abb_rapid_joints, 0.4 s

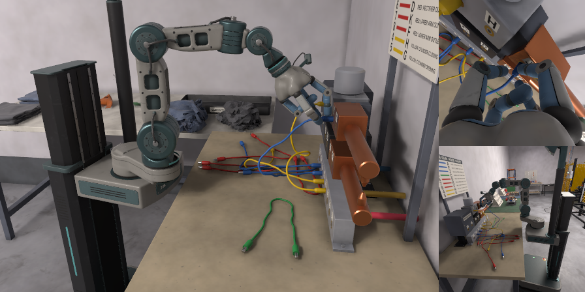R joints 25 -46 -8 105 8 45 91, 639 58 274, 60 13 -79, 21 -98 0, 26, tips 0 -23 157, 28 0 158, 0 22 156, 23 0 98. Torso joints 555. Base. Camera 758 -962 601, -35 86 -38, 93 36 -2
MoveAbsJ [25.0,-46.1,-8.0,105.4,7.9,44.6,91.5], vmax, fine, tool0;
g_MoveTo 25.8;
Set_thumb [0.0,-23.2,157.0];
Set_index [28.4,0.0,157.5];
Set_middle [0.0,21.6,156.4];
Set_ring [23.4,0.0,98.2];
Set_torso [554.9];
Set_base [0.0,0.0,0.0];

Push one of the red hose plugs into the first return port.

MoveAbsJ [24.8,-46.4,-9.8,105.2,8.5,46.6,91.2], vmax, fine, tool0;
g_MoveTo 25.3;
Set_thumb [0.0,-22.0,157.3];
Set_index [28.4,0.0,157.0];
Set_middle [0.0,21.7,157.4];
Set_ring [23.5,0.0,99.0];
Set_base [0.1,0.0,0.0];
